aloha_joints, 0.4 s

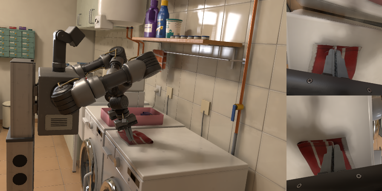R joints 117 3 -115 137 -68 -15 129, 417 -94 881, 37 1 -93, -93 -1 -37, 3. L joints 117 3 -115 134 -68 -13 127, 427 86 885, 37 0 -93, 93 1 37, 2. Torso joints 636. Base. Camera -46 -1429 1375, 35 92 -18, 94 -34 8
[2.050, 0.057, -2.009, 2.342, -1.183, -0.223, 2.224, 0.02, 2.044, 0.061, -2.014, 2.393, -1.192, -0.254, 2.258, 0.02, 0.636, 0.000, 0.000, 0.000]

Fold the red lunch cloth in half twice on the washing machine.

[2.030, 0.026, -2.020, 2.371, -1.193, -0.255, 2.283, 0.05, 2.020, 0.041, -2.032, 2.412, -1.200, -0.291, 2.295, 0.00, 0.636, 0.000, 0.000, 0.000]
